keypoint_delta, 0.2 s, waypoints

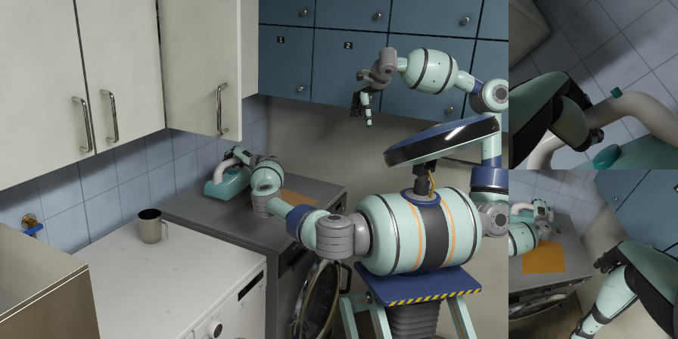R 339 429 1417, 0 100 0, -21 0 98, 96, tips 15 -12 123, 21 106 124, 4 106 125, -13 107 122. L -105 733 1797, -67 61 42, 51 79 -34, 3, tips 15 -30 123, 20 -49 124, 4 -47 121, -12 -47 121. Camera 1716, 0 39 92, 100 0 0

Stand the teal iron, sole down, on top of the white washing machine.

R502499497499500501499500501 L505455488500499502505506500t503473490i500516492m500501500r500502499
